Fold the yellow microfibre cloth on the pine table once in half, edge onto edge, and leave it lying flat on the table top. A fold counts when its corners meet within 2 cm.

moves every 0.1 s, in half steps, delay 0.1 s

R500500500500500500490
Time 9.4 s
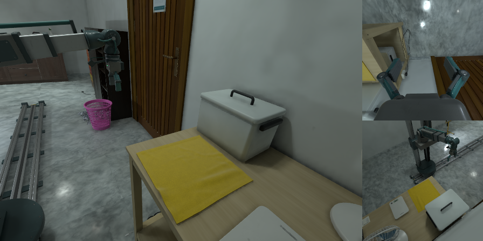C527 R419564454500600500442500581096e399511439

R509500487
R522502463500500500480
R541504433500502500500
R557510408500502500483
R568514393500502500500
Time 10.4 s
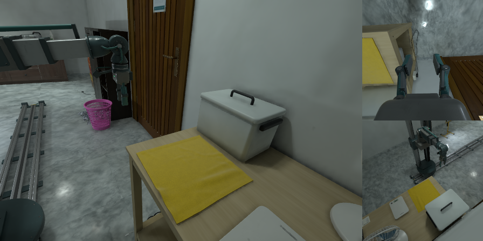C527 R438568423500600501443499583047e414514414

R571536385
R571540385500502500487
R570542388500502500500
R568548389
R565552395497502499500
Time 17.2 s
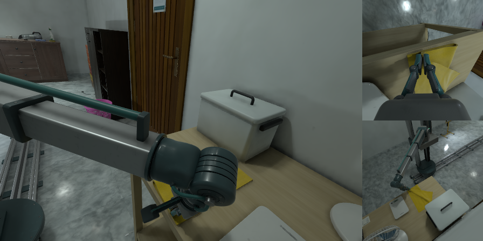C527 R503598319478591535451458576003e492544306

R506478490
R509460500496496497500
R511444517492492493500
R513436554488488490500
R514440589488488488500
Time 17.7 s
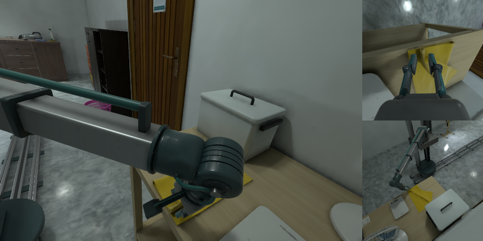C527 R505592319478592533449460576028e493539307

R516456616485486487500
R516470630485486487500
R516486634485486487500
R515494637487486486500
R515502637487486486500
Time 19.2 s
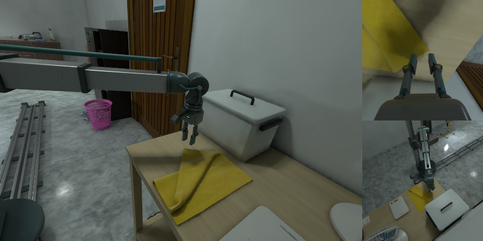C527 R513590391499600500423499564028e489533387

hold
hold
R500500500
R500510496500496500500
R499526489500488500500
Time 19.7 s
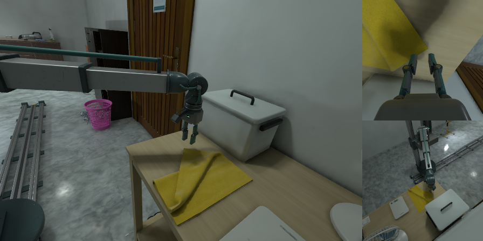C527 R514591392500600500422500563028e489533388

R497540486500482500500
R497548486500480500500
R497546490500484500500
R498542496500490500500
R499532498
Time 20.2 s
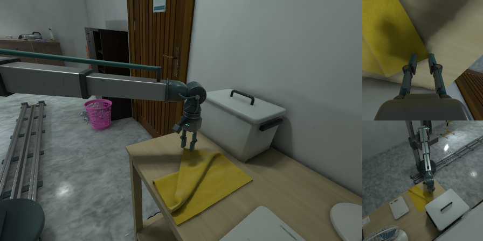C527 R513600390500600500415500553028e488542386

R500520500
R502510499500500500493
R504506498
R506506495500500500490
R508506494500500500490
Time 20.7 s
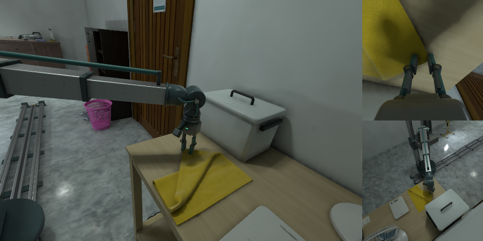C527 R514602389500600500415500552018e489543386

R506506495500500500491
R507506497
R507506497501500502495
R509504496
R507504497
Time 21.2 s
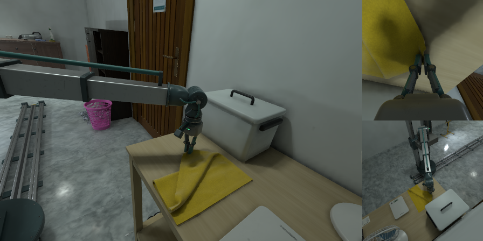C527 R515602388500600500415500552005e490544385

R505504497
hold
R502504499500500500490
hold
hold
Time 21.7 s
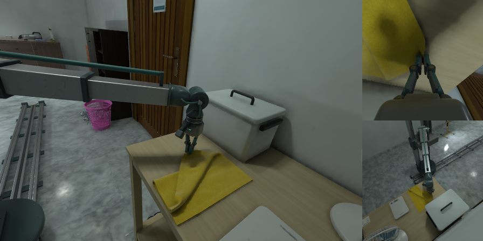C527 R516602388500600500415499552004e491543385

R510486493505500497500
R518464487511500495500
R532440478514500493500
R542424473518500491500
R556420464520500490500
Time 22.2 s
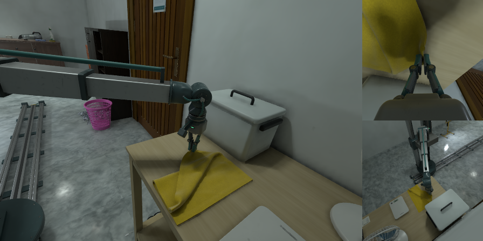C527 R519595386503600506415499552004e492539381

R568420456521500492500
R578428451521500492500
R587442445521500492500
R594460441521500492500
R598480437520500490500
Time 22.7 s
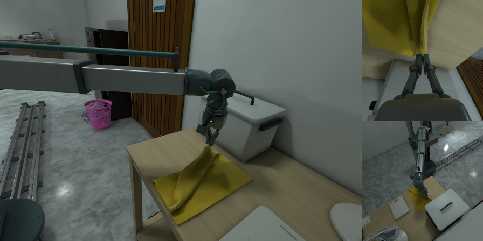C527 R534580376508597521415496552004e503526365

R600504436520500490500
R599526439522500490500
R592548442522500491500
R584564448522500491500
R568572456521500492500
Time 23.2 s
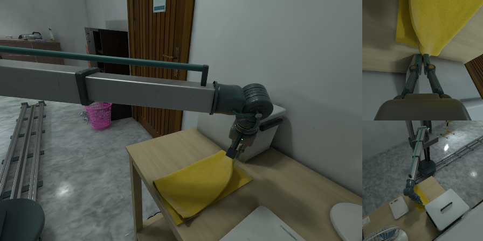C527 R557585362515592537414493551004e523533343

R552572466520500490500
R538562473518502491500
R526552481514502493500
R514532489509500496500
R506516495505500497500
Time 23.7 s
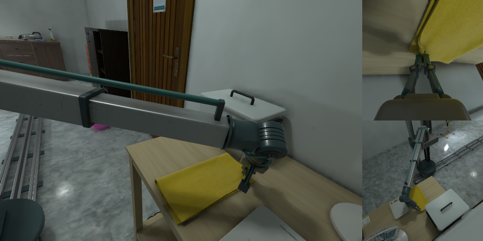C527 R565597357519586547414492550004e529546333

hold
hold
hold
R500500500500500500510
hold
hold
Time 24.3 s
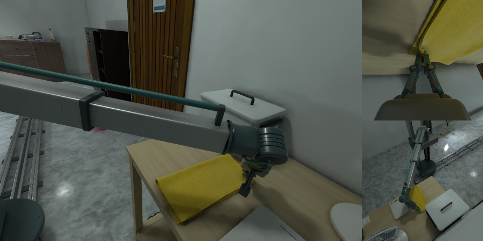C527 R565598356520585549414492550009e529548332

hold
R507500497495502498500
R520498490486504494500
R532496484479506488500
R540498481474506484500
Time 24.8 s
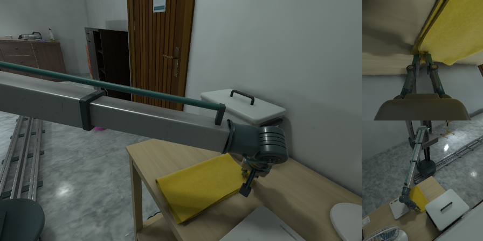C527 R567598355522587545414496551014e530547333

R542504482472506483500
R542508482472508483500
R535506485476506487500
R523498489485504492500
R505478491494502496515
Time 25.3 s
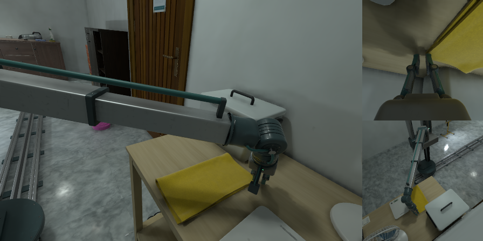C527 R575599352534590527417515554014e531546339

R488450494
R470426497499500498540
R454408502500500500539
R440404505500500500540
R431404505500500500540
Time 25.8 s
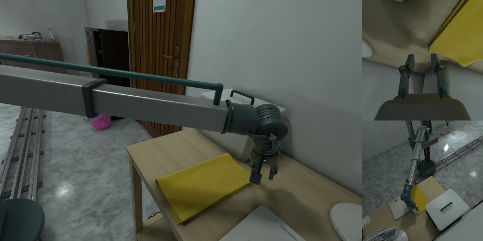C527 R572588351535590525418517554047e527537339

R427414506500500500535
R429426505
R444448505
R468470502
hold
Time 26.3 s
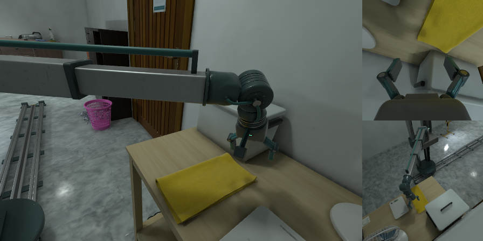C527 R557570352535590525418517554096e511520340

hold
hold
R511516508502512504470
R526536516505524506460
R543560528509534509460
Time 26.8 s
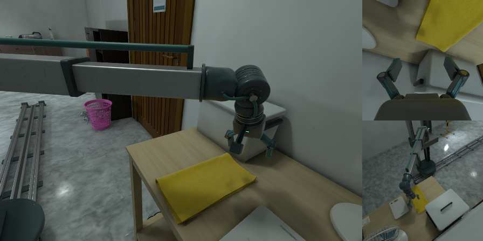C527 R557572353535591524421515559096e513521342

R555574531510538511460
R560582533511542513460
R559588529511542513460
R553584521510540511460
R544576512509534509460
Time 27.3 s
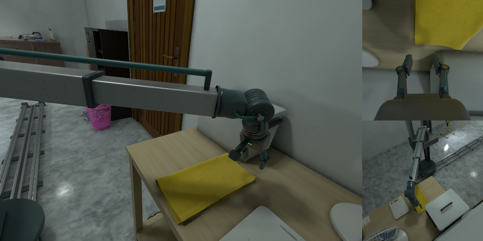C527 R568587359534592521438505579042e523533348

R531562500507522505473
R521552492
R513540485
R509528487
R505516491
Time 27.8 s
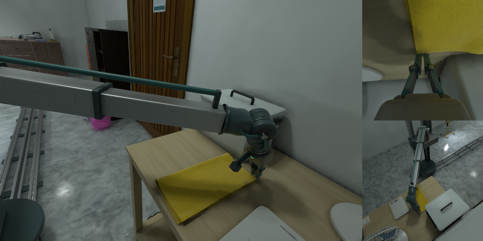C527 R574599358533592520449499586006e530545348

R500502496
R493476499
R482446500500500500520
R464414500
R447394501500500500540
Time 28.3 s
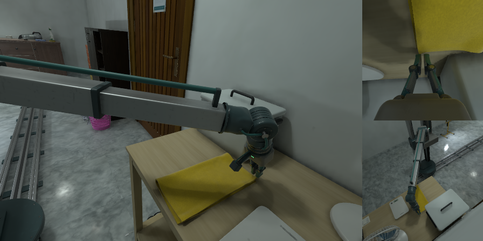C527 R572593358534592521449500586006e528540347

R436392500500500500540
R434398501500500500540
R438416501500500500540
R450434502500500500540
R467460500500500500540
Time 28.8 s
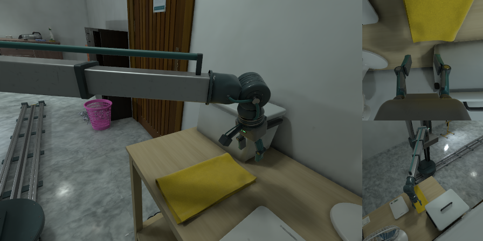C527 R560574358534592520449500586061e517524348

R485480501500500500528
hold
hold
hold
hold
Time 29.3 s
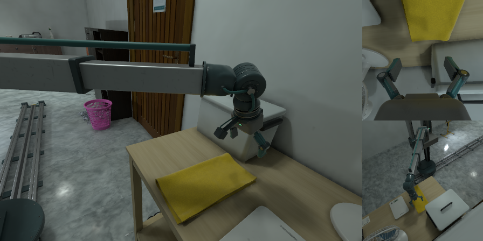C527 R557570358534592520449500586096e513519348

hold
hold
hold
hold
hold
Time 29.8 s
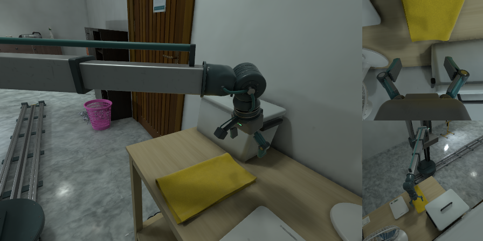C527 R557570358534592520449500586096e513519348

done
